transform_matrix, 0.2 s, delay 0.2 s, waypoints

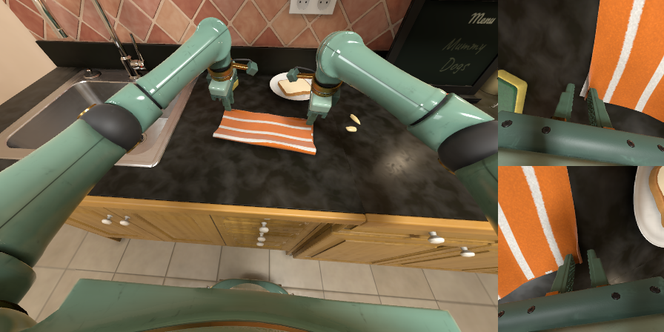R 622 -161 24, 24 -4 -97, 96 -15 25, 22. L 671 108 28, 25 -4 -97, -95 17 -26, 22. Camera 166 5 382, 58 4 -82, 7 -100 0
right matrix: 0.160 0.956 0.244 0.622 0.987 -0.154 -0.044 -0.161 -0.004 0.248 -0.969 0.024; gripper: 0.022
left matrix: -0.173 -0.952 0.252 0.671 -0.985 0.168 -0.042 0.108 -0.003 -0.255 -0.967 0.028; gripper: 0.022

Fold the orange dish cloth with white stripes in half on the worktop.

right matrix: 0.159 0.958 0.239 0.627 0.987 -0.153 -0.043 -0.162 -0.005 0.242 -0.970 0.052; gripper: 0.037
left matrix: -0.173 -0.955 0.242 0.675 -0.985 0.168 -0.043 0.107 0.001 -0.246 -0.969 0.054; gripper: 0.037
